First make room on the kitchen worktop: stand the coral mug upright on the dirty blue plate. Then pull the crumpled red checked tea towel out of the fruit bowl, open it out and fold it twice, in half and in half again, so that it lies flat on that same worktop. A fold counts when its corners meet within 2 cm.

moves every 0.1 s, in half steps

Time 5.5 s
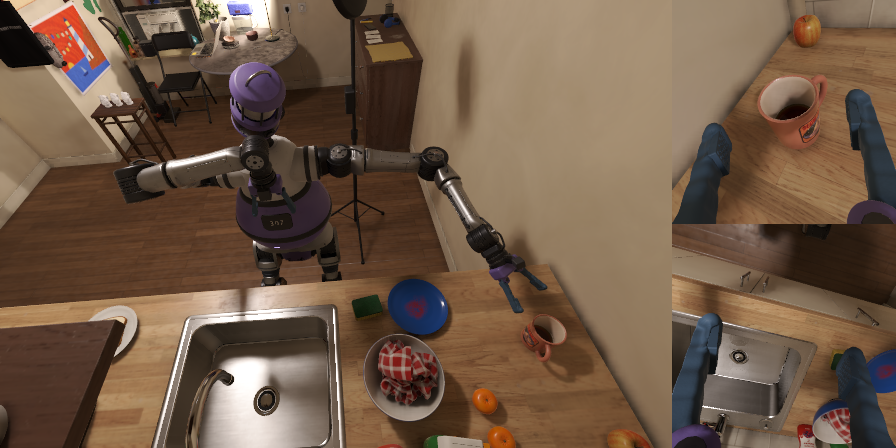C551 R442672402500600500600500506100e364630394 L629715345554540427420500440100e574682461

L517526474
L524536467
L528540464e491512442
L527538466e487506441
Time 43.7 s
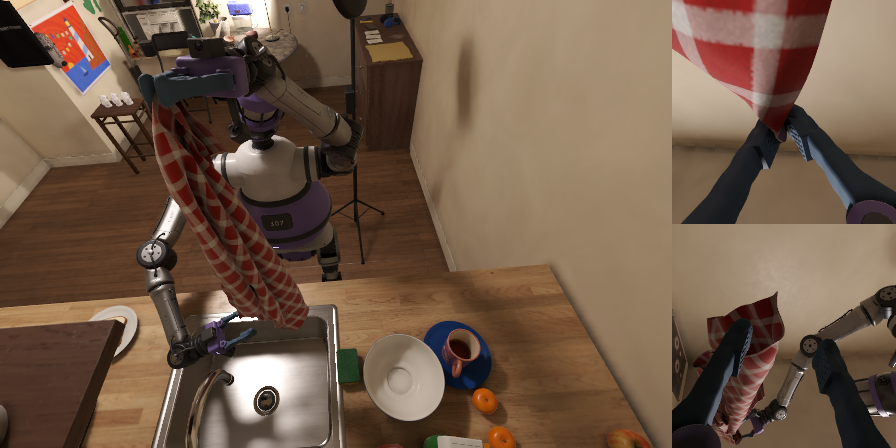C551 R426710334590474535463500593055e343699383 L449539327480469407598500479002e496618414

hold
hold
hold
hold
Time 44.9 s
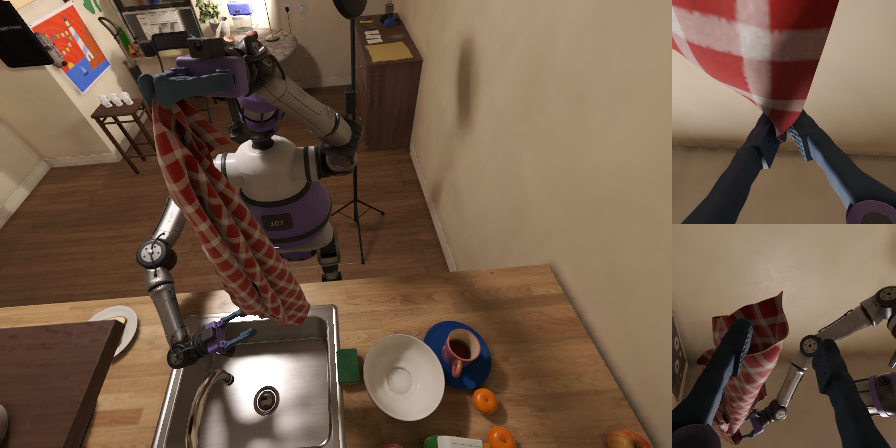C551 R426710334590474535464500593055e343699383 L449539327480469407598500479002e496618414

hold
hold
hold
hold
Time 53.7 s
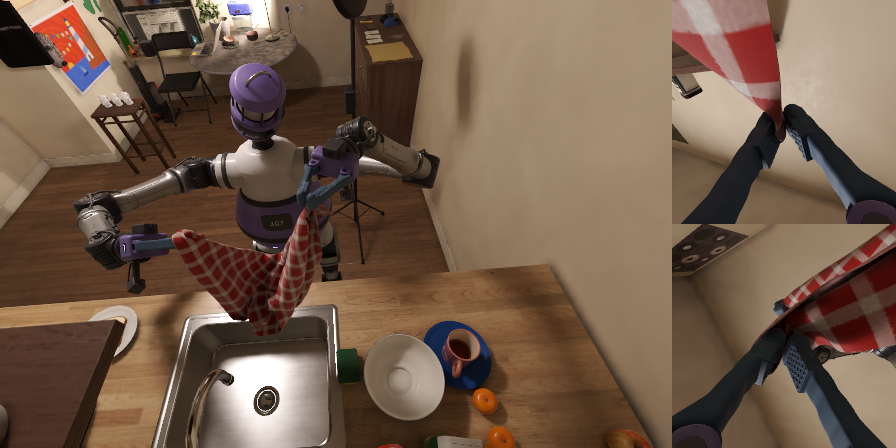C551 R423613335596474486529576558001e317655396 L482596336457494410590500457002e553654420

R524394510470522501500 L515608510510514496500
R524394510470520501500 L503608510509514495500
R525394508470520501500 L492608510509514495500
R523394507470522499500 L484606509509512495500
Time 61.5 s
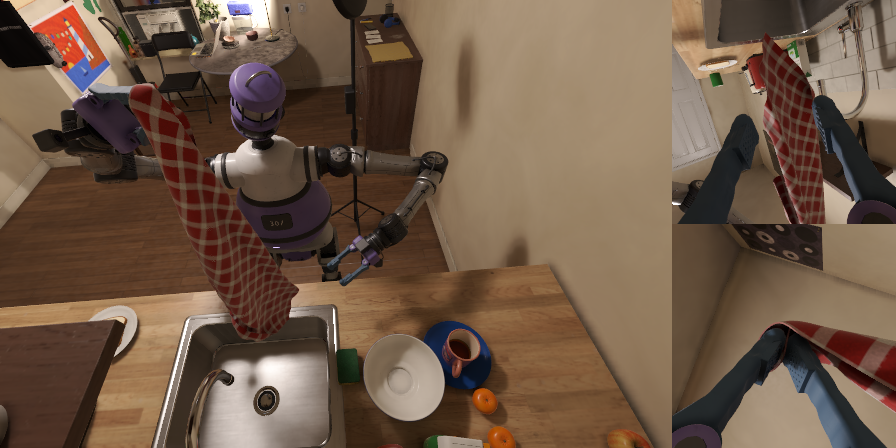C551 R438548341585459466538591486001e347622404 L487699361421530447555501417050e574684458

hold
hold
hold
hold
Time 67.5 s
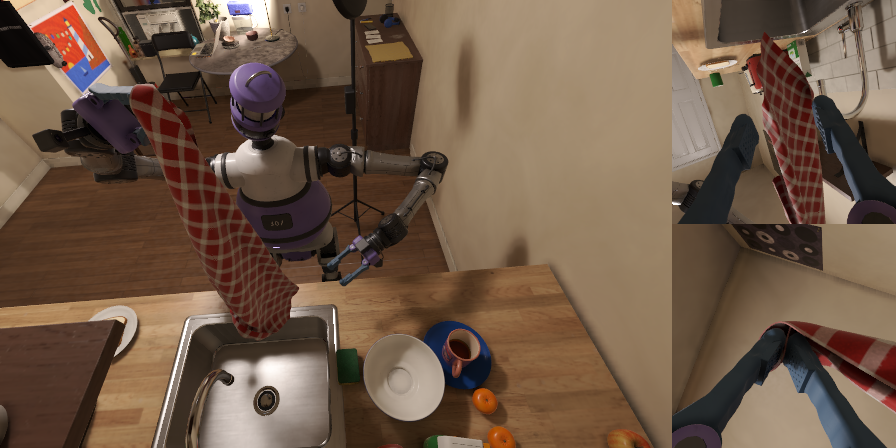C551 R438548341585459466538591486001e347622404 L487699361421530447555501417050e574684458

R495506517504500510500
R488512534508502523500
R484514545509502525500
R484516545511502526500
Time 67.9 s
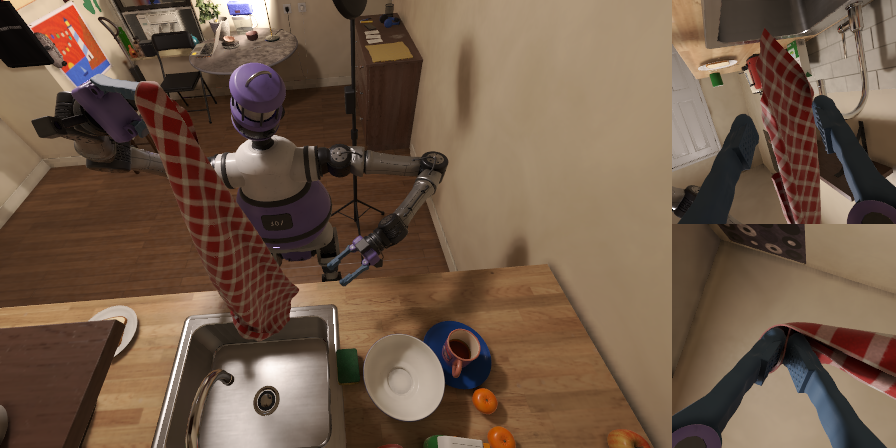C551 R436550347589472464526596490001e343616411 L487698361421530447555500417050e574685458

R484518541512502529500
R485518542512502529500
R485518543510502528500e498472553
R484518545510502528500
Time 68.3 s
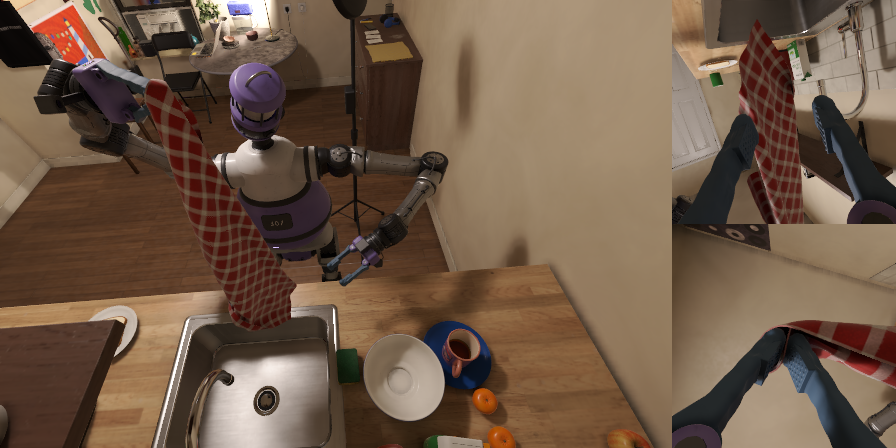C551 R432555356592494461506600498001e340610423 L487699361421530447555501417050e574685458

R485518543512502529500
R485520542512502529500
R485524542512502529500
R485526542513504527500
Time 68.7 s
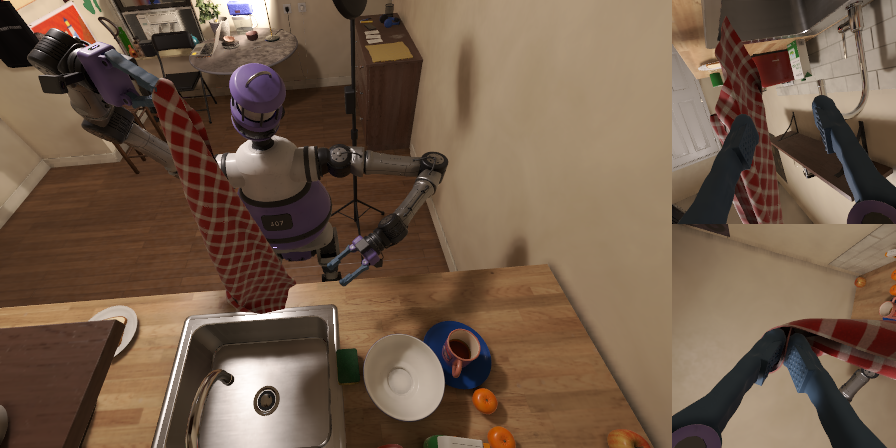C551 R428559366590516460485599507001e341606431 L487699361421530447555501417050e574685458

R485526542515504528500e509492516
R486530540514502529500e510494506
R486532535514502529500e511494504
R488534536514504529500e511496504
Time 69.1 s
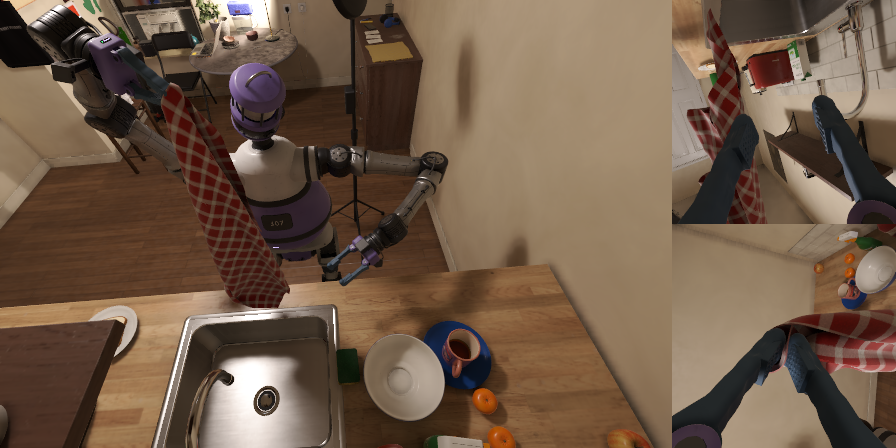C551 R425566374583539461465592518001e342604434 L487698361421530447555501417050e574685458

R490536537514504529500e514496503
R490538535515502528500e514498502
R489538532515502528500e513498499
R489540532515504528500e514498497
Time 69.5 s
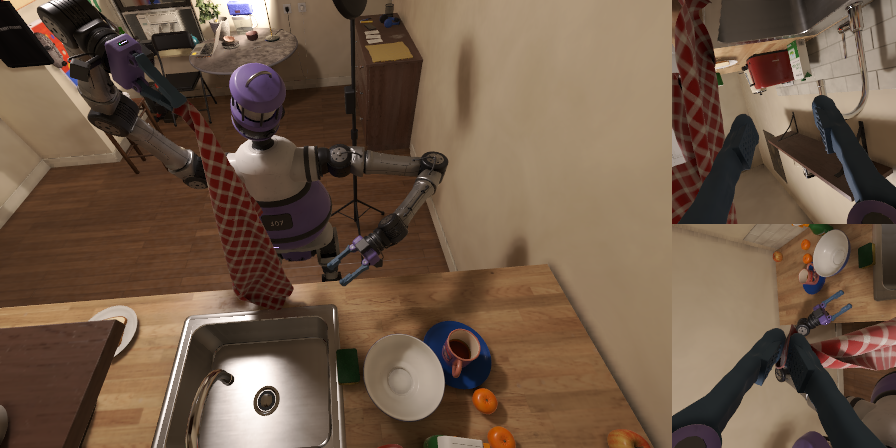C551 R423574382572559464448581528001e344603435 L487699361421530447555501417050e574685458

R489540532515504528500e514498497
R489540532515504528500e516498502
R490540530515504528500
R492540531515504528500
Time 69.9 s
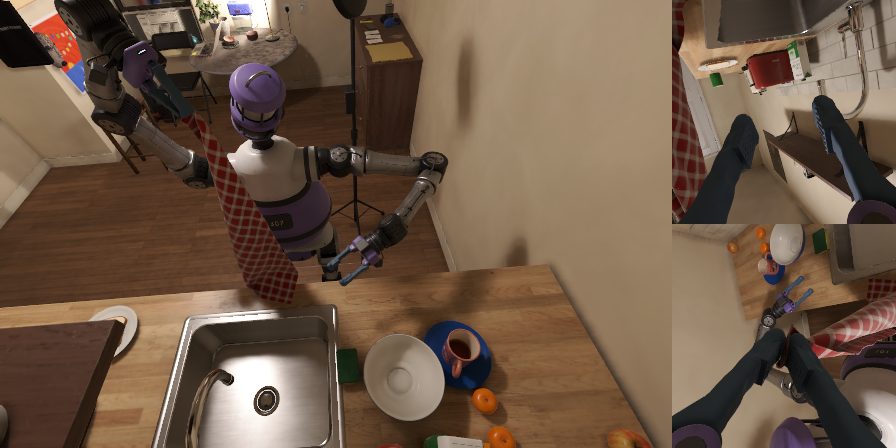C551 R420583389557576469434565538001e347603435 L487699361421531447555501417050e574685458

R489540532515504528500
R489540532513504527500
R490536530514502525500
R490530524513502522500
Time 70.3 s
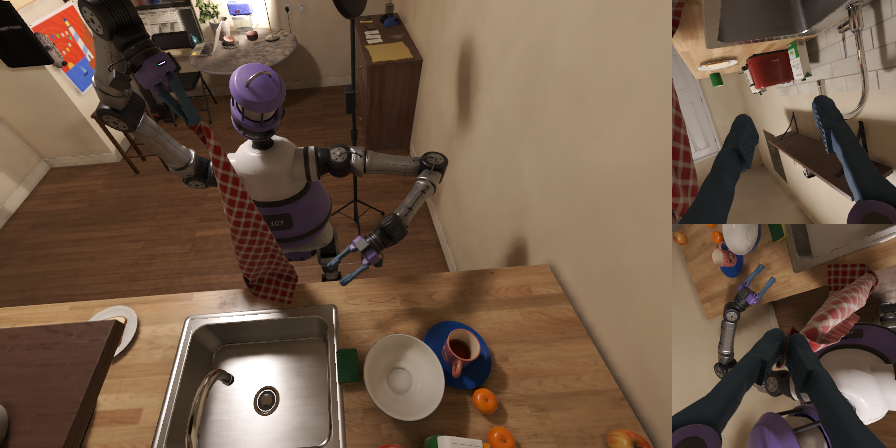C551 R418591396540588476424547546001e350602437 L487698361421530447555500417050e574685458

R495518513507502514500
hold
R499500502 L500500500
hold
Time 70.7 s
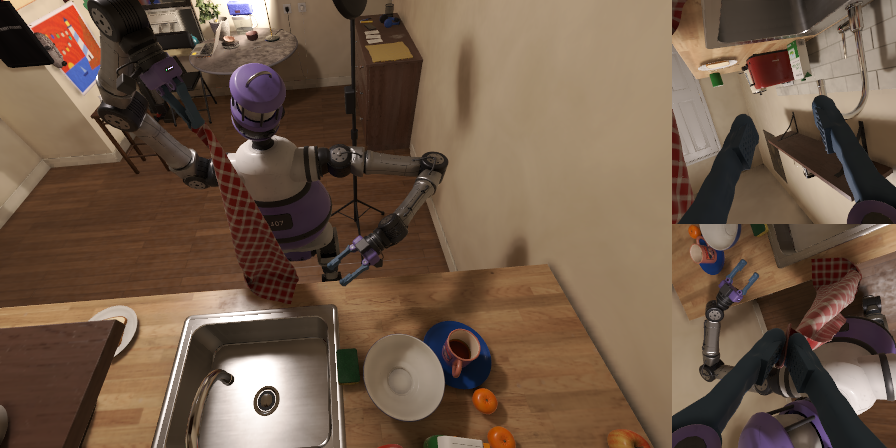C551 R417593398534591478422540548001e351602437 L487699361421530447555501417050e574685458

hold
hold
hold
hold
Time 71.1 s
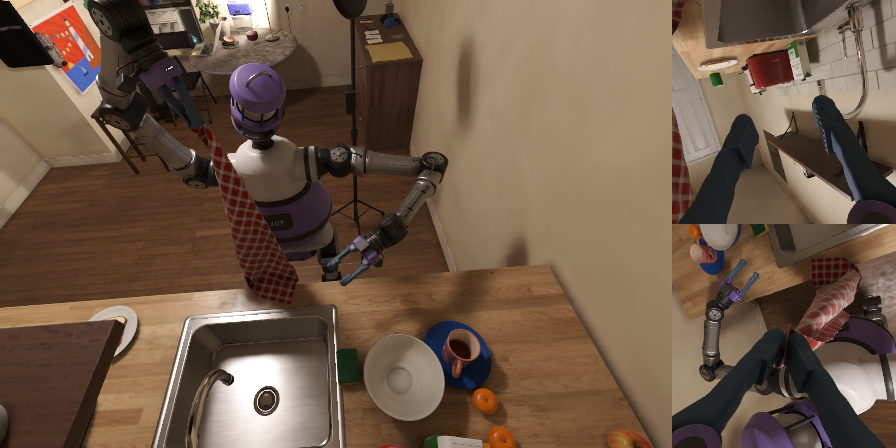C551 R417593398534591478422541548001e351602437 L487699361421530447555501417050e574685458

hold
hold
hold
hold
hold
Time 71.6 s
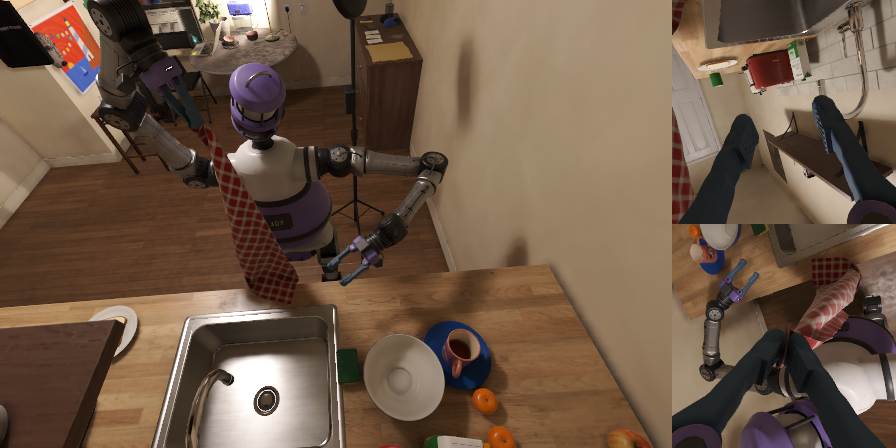C551 R417593398534591479422541548001e351602437 L487699361421530447555501417050e574685458

hold
hold
hold
hold
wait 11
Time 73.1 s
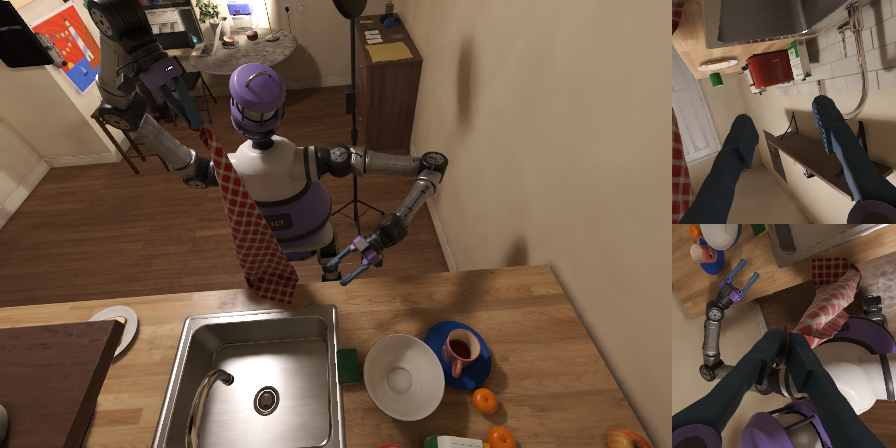C551 R417593398535591478422541548001e351602437 L487699361421530447555501417050e574685458

hold
hold
hold
hold
hold
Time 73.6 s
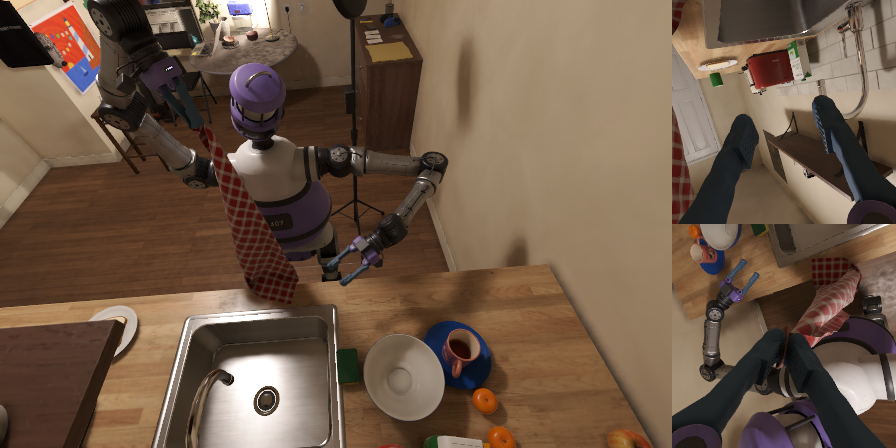C551 R417593398534591479422541548001e351602437 L487699361421530447555501417050e574685458

hold
hold
hold
hold
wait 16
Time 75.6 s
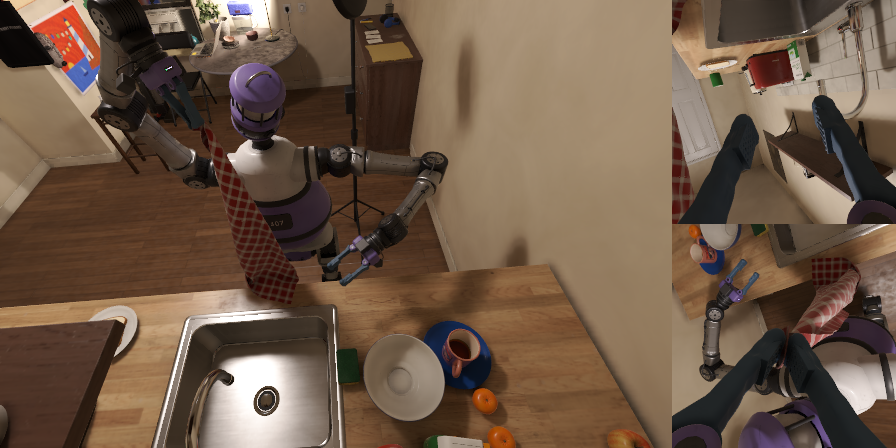C551 R417593398534591479422541548001e351602437 L487699361421530447555501417050e574685458

hold
hold
hold
hold
hold
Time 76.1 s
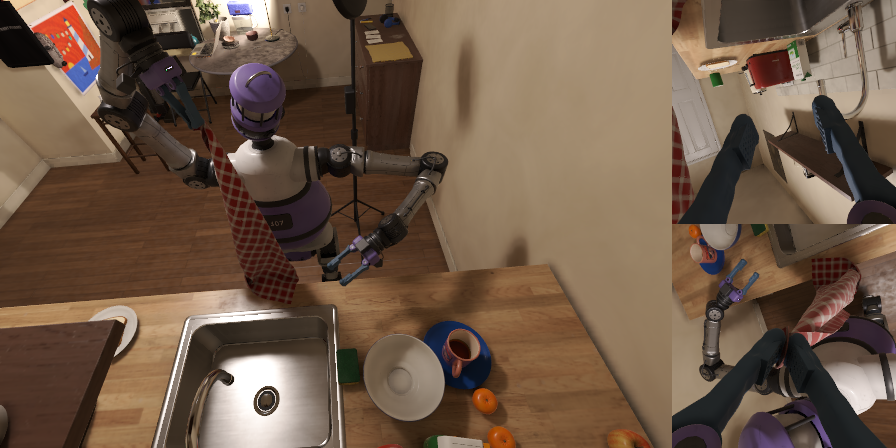C551 R417593398534591479422541548001e351602437 L487699361421530447555501417050e574685458

hold
hold
hold
hold
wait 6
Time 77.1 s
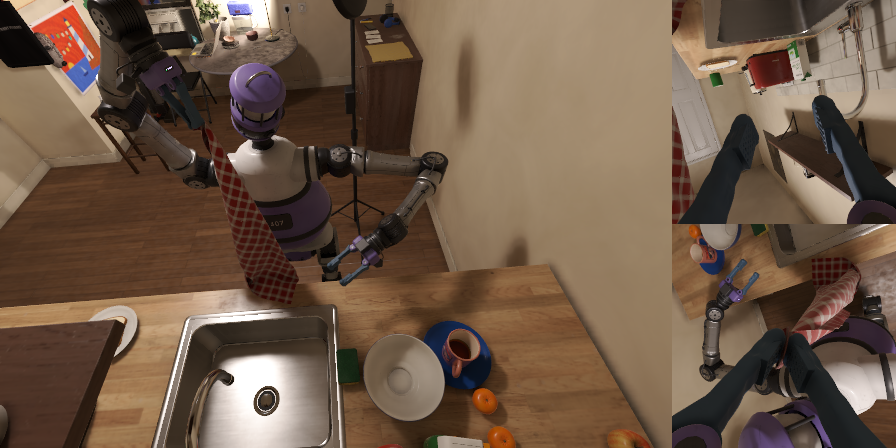C551 R417593398534591479422541548001e351602437 L487699361421530447555501417050e574685458

hold
hold
hold
hold
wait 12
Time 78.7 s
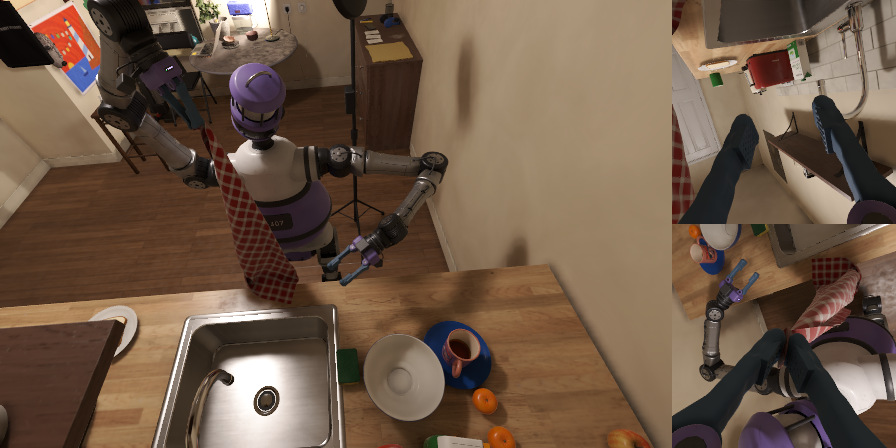C551 R417593398534591479422541548001e351602437 L487699361421530447555501417050e574685458

hold
hold
R506486485493502491500
R509470471486506481500
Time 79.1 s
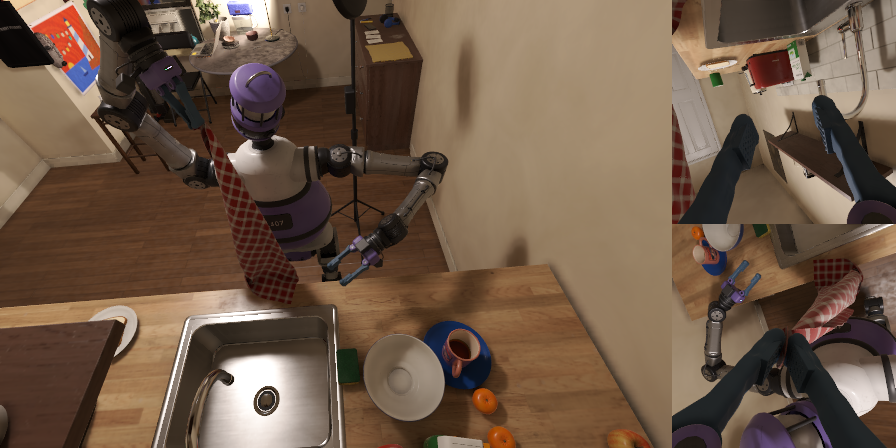C551 R418592397537590476424544547001e351602437 L487699361421530447555501417050e574685458

R512464464483508478500
R513462462483508478500
R513462462481506477500
R513462462481508477500e487506488
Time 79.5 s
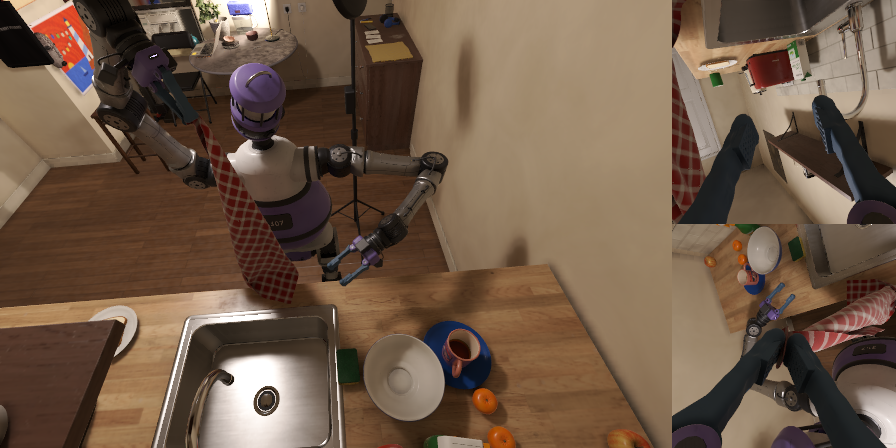C551 R420584388549579463435561545001e350602437 L487699361421530447555501417050e574685458

R513460462482508475500e488508482
R513460462482508475500e488508482
R513460462482508475500e488508482
R513460462481506477500e488508482
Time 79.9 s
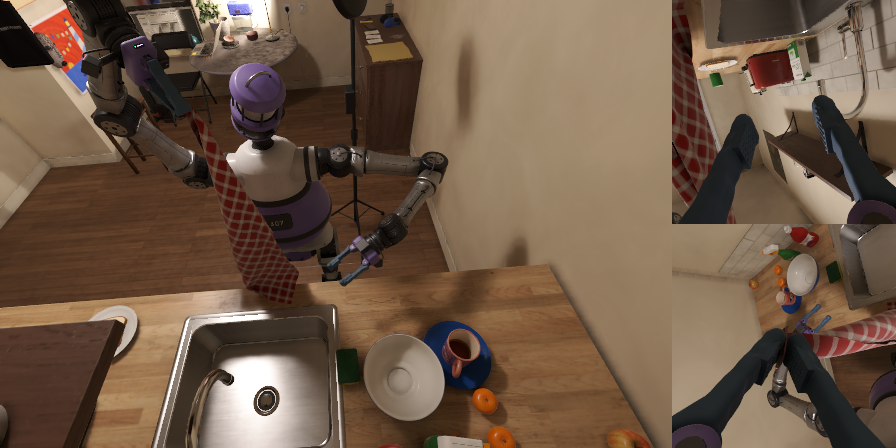C551 R423575380559563450450577539001e348603433 L487699361421530447555501417050e574685458

R513460462481506477500e489506489
R513462462481508477500e490506494
R513464462479510477500e491506496
R514466460479510477500e490504498
